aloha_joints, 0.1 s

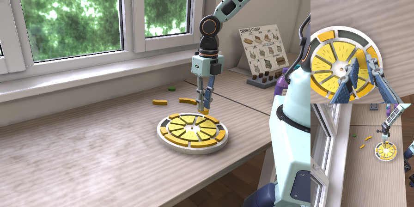R joints -88 -47 -129 120 -58 42 37, 294 -321 89, 0 0 -100, -63 -77 0, 19. Torso joints 351. Base. Camera 192 500 466, 31 -85 -42, -94 -34 0
[-1.535, -0.820, -2.254, 2.092, -1.009, 0.736, 0.642, 0.14, 0.351, 0.000, 0.000, 0.000]

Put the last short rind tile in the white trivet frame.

[-1.487, -0.798, -2.247, 2.153, -1.023, 0.706, 0.792, 0.10, 0.352, 0.000, 0.000, 0.000]
